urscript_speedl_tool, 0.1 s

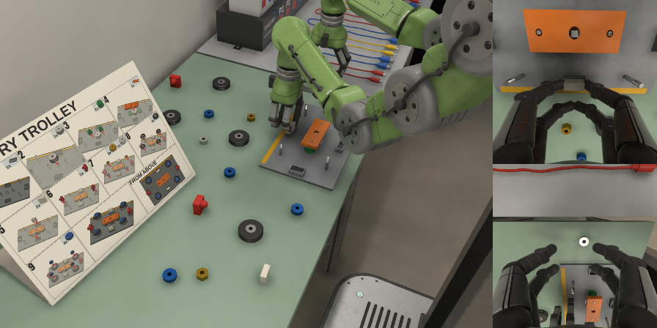R 221 702 1102, 0 100 0, 91 0 -41, 53, tips 18 -34 146, 18 35 146, -18 34 146, -18 -34 146. L 104 751 930, 0 100 0, -45 0 -90, 24, tips 18 19 147, 18 -22 147, -18 -6 142, -18 6 142. Base. Camera 785, 0 69 72, 100 0 0

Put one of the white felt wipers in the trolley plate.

speedl(in_tool([0.000, 0.000, 0.000, 0.00, 0.00, 0.00]), a=5) # right
rq_move(147) # right
set_thumb([0.000, 0.000, 0.000]) # right
set_index([0.000, 0.000, 0.000]) # right
set_middle([0.000, 0.000, 0.000]) # right
set_ring([0.000, 0.000, 0.000]) # right
speedl(in_tool([0.000, 0.000, 0.000, 0.00, 0.00, 0.00]), a=5) # left
rq_move(205) # left
set_thumb([0.000, 0.022, 0.000]) # left
set_index([0.000, -0.011, -0.009]) # left
set_middle([0.000, -0.021, 0.000]) # left
set_ring([0.000, 0.021, 0.000]) # left
set_base([0.000, 0.000, 0.00])
